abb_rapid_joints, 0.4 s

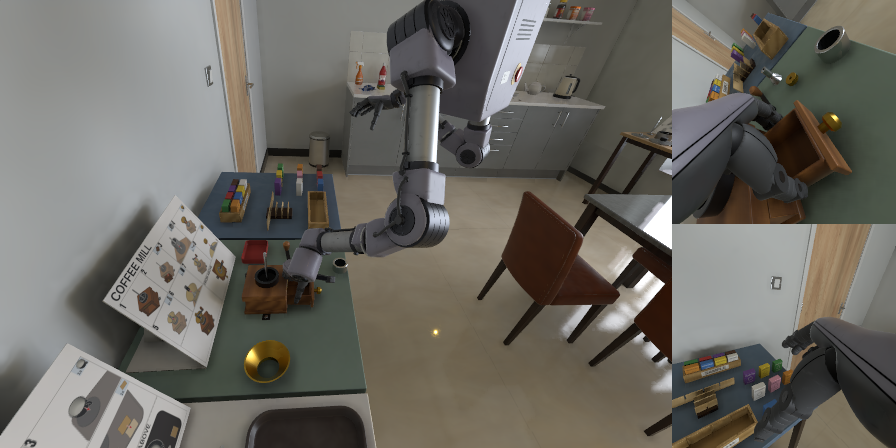R joints -11 8 138 23 -67 23, 441 -205 409, 29 49 -82, 96 -12 27, 96, tips 15 -12 123, 26 105 124, 5 106 125, -16 106 122, -40 102 103. L joints -33 27 91 65 -29 -76, 218 383 41, 13 14 -98, -72 70 0, 75, tips 15 -3 125, 25 -94 126, 5 -94 125, -12 -43 56, -28 -40 51. Torso joints 686. Base. Camera -267 833 759, 50 -65 -57, -76 -65 6
T_ROB_R: MoveAbsJ [-11.3,7.6,137.7,22.9,-66.9,22.9], vmax, fine, tool0;
T_ROB_R: g_MoveTo 96.0;
T_ROB_R: Set_thumb [15.0,-12.0,123.1];
T_ROB_R: Set_index [25.9,105.4,124.4];
T_ROB_R: Set_middle [5.0,106.2,125.3];
T_ROB_R: Set_ring [-16.1,106.2,121.7];
T_ROB_R: Set_little [-39.7,102.0,103.2];
T_ROB_L: MoveAbsJ [-32.8,27.0,91.1,64.9,-29.1,-76.3], vmax, fine, tool0;
T_ROB_L: g_MoveTo 75.4;
T_ROB_L: Set_thumb [15.0,-3.3,124.5];
T_ROB_L: Set_index [24.8,-93.6,125.7];
T_ROB_L: Set_middle [5.0,-93.8,125.3];
T_ROB_L: Set_ring [-11.8,-43.0,55.9];
T_ROB_L: Set_little [-27.7,-40.1,51.1];
Set_torso [686.2];
Set_base [0.0,0.0,0.0];

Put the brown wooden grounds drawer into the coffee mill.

T_ROB_L: MoveAbsJ [-33.0,26.3,91.3,63.7,-28.7,-76.2], vmax, fine, tool0;
T_ROB_L: g_MoveTo 79.4;
T_ROB_L: Set_thumb [15.8,-0.8,124.3];
T_ROB_L: Set_index [24.9,-96.0,125.6];
T_ROB_L: Set_middle [5.0,-96.2,125.3];
T_ROB_L: Set_ring [-11.6,-42.6,55.9];
T_ROB_L: Set_little [-27.4,-39.7,51.2];
Set_base [-0.1,-0.1,0.0];
